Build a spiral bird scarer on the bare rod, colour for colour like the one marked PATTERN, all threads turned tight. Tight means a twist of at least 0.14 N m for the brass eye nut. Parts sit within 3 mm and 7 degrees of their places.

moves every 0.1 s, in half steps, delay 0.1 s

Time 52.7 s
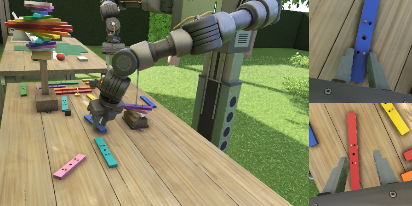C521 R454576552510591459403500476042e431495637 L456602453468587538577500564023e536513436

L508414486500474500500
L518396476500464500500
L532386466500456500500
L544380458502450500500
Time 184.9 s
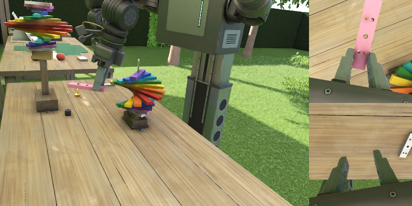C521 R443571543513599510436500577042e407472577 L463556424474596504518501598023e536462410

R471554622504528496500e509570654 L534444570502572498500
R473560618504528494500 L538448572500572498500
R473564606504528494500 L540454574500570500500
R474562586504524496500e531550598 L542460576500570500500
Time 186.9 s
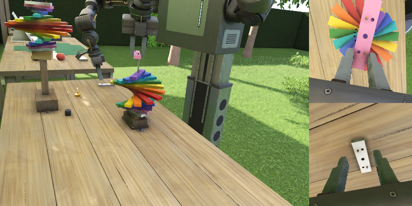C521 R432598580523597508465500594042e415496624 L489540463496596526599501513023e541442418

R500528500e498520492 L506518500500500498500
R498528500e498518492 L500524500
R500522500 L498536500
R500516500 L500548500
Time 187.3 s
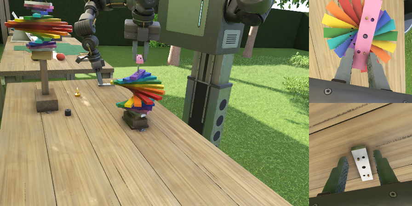C521 R432603580523597508465500594042e414500622 L489545463497596526599500513023e539445417

R500510500 L502552500
R500508498 L502546500
L500530500
R500502500 L500516500
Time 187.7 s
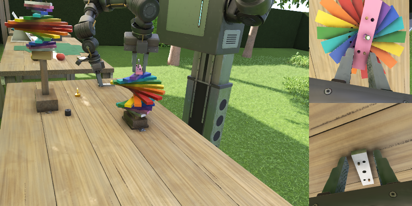C521 R432605579523597508465500594042e414500622 L489554463497596526599500513023e536452416

hold
hold
hold
R500500500500500500460 L500500500500500500519
R500500500500500500460
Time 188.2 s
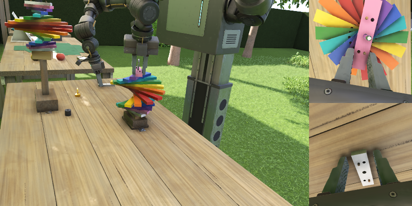C521 R432605579523597508465500594042e414500622 L489555463497596526599500513023e535452416

R500500500500500500460
R502500500500500500463
hold
hold
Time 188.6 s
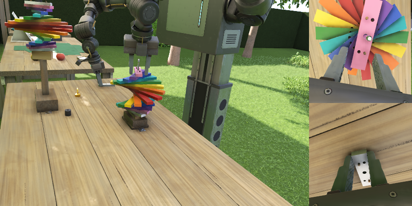C521 R432605579523597508465500594024e414500622 L489555463497597526599500513042e535452416

R500500500
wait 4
R500490500 L502490500
R500478500 L500480498
R502454498500506500500 L490462494502496502500e514474506
R504434492502514500500 L474452494506492502500
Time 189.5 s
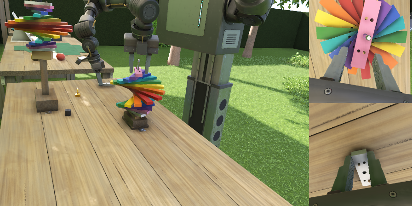C521 R432602579523597508466500594023e415499624 L489552463497596526599500513042e537449416

R512410476502524500500 L442452502510486502500
R518398456500532500500 L408466512514480502500
R522394434500538500500 L382496521518476504500
R522396416500542498500e482454460 L370522529520474506500
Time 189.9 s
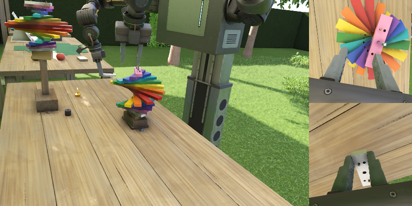C521 R435584573523597504483500599023e415492625 L476544464492594533597500524042e533451418

R523402398502542498500e470448432 L372550533520472508500
R521410388500542498500e472450418 L378568531518472508500
R523422386500540498500e474452412 L390584529518472510500
R527424380500540498500 L394590529518472512500
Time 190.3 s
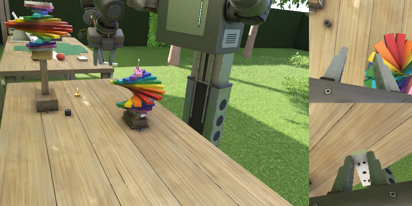C521 R438565553523597497512500599023e410482611 L451554471482589542591499541042e519469423

R537434380500540498500 L404600529518472512500
R545438382500542500500 L410604526516472512500
R557442386500542500500 L418602520514472512500
R565444386498542500500e507448382 L428598518514474512500
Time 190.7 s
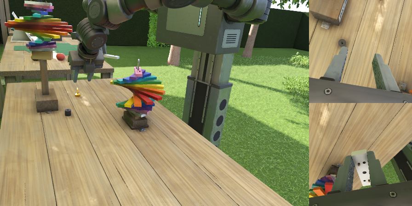C521 R446552530522597491539500592023e407472588 L431574476467581548582499558042e510492429

R571450388498542498500e517448380 L444582514510480512500
R571454388500544498500e525452376 L458566510508484510500
R569460384500544500500e535458368 L472544508504488508500
R565468380500544500500e543464370 L484530504502492504500
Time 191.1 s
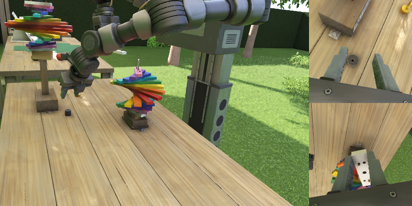C521 R459542507519597485564499576023e412462562 L420589479456575549574499568042e508508435

R557478380498542500500e549474378 L492514502
R551484384498540500500e553482388 L498506500
R541492402498534500500e548492406
R532498422498526500500e540498428
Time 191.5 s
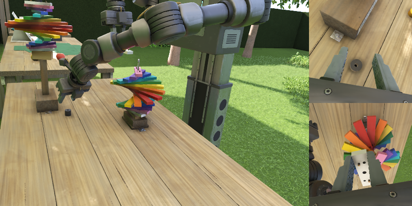C521 R471538483513597480583500555023e422458539 L419592479454575548572500569042e507510436

R520502448498518500500e528502452
R510504468500512500500e518500472
R504502486
hold
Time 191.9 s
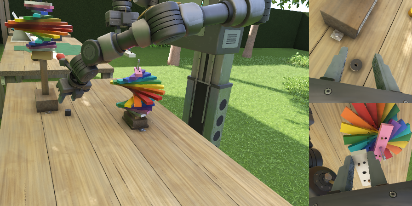C521 R474538473511597479589500545023e426458532 L419592479454575548572500569042e507510436

hold
hold
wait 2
R498500502
hold
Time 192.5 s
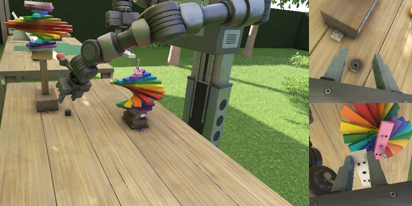C521 R474538473511597479589500545023e426458532 L419592479454575548572500569042e507510436

hold
hold
R518502508
R534504518 L500502500
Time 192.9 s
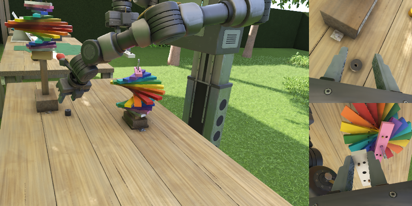C521 R475538474511597479589500545023e426458532 L419592479454575548572500569042e507510436

R544506524500498500500 L500510500
R544506522 L500522500
R534510516 L500530500
R518514510 L500530500
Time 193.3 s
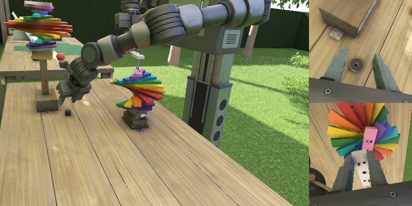C521 R483540478511597479589500546023e429458529 L419595479454575548572500569042e507513437

R508518504 L500530500
R502522502 L498526500
R500530502 L500520500
R500538500 L502516500
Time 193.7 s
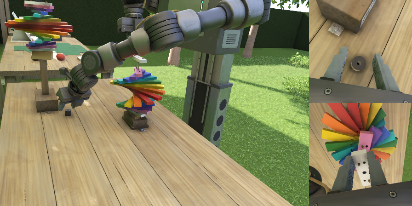C521 R484544479511597479589500546023e428461527 L419601479454575548572500569042e507517440

R500540500 L500512500
R500534500 L500510500
R500524500
L500502500
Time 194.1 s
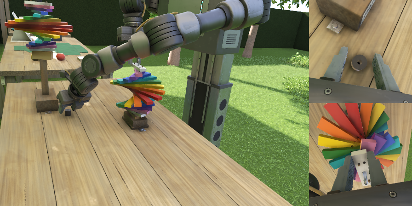C521 R484551479511597479589500546023e428467525 L419603479454575548572500569042e507518441

R500504500
hold
hold
R500500500500500500519 L500500500502500500460
L500500500502500500460
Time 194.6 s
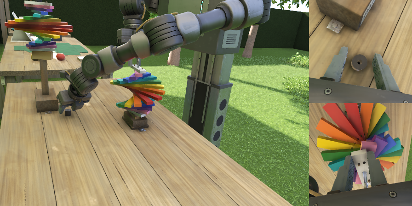C521 R484552479511597479589500546023e428467525 L419603479454575548572500569042e507518441

L500500500500500500460
hold
hold
hold
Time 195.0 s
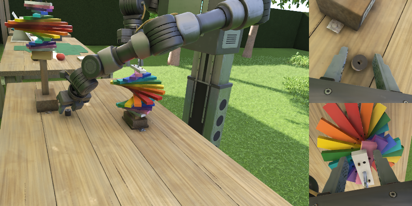C521 R484552479511597479589500546042e428468525 L419603479454574548572500569041e507519441

L502500500500500500466
hold
hold
hold
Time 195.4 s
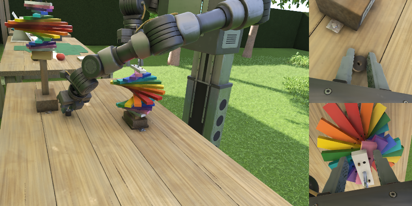C521 R484552479511597479589500546042e428468525 L419603479454574548572500569021e507518441

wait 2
R500490500 L500496500
R500480504500498500500 L500488500
R500466518502490502500 L500478500
R500458538506478504500e500454524 L500468500
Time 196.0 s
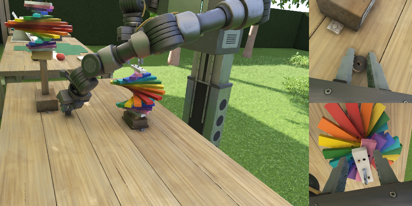C521 R484548480511597480588500548042e428465526 L419601479454574548572500569021e507517440

R496448566510462506500 L502454500500506500500
R490444590512450510500 L506442502500514500500
R471442598514440514500 L514430502500522500500
R452442590516436516500 L522424500500526500500
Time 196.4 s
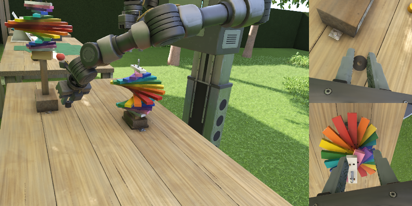C521 R482539493510599488572501569042e427456533 L420592479457574551576500565021e507511437

R426446574514434518500e494436578 L534416496500528500500
R404450563512432520500e500430590 L544408496502530500500
R386464557510436520500e501432598 L552406494502532500500
R374476557508442518500e497450602 L560408492500534500500
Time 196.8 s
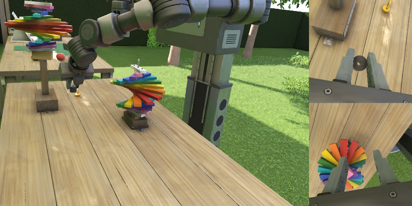C521 R464528509498600500529501596042e425440553 L428572478468574559588500547021e510494429

R368490559504450516500e493466602 L568412490500536498500
R370502561502454516500e481492602 L572418490500534498500
R374514565500456516500e475510600 L576422488502534498500
R376526569500456516500e477520602 L584424486502534500500
